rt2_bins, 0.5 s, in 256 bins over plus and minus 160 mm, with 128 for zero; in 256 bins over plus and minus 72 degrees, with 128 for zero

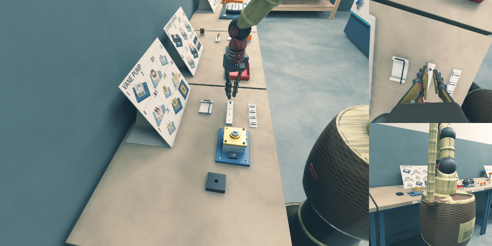R 484 -324 69, 0 1 -100, -98 -22 0, 13. Camera 585 487 613, 11 -73 -67, -99 -11 -4

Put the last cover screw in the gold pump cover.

0 128 125 119 128 128 128 229
